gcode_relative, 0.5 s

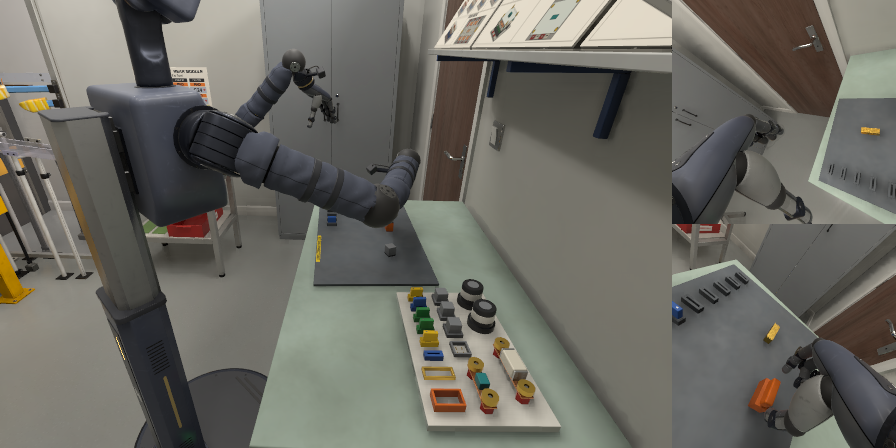R 646 -222 87, 0 0 -100, 68 73 0, 34, tips 15 13 124, 15 80 125, 6 44 74, -10 40 66, -21 39 60. L 615 70 340, 0 0 -100, -100 0 0, 96, tips 15 12 123, 21 -106 124, 4 -106 125, -13 -107 122, -28 -104 102. Base. Camera -259 -824 572, 65 61 -45, 69 -73 0

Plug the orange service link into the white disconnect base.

T1 G91 G1 X0.0 Y1.0 Z-25.6 A0.0 B0.0 C-0.4 S34.0
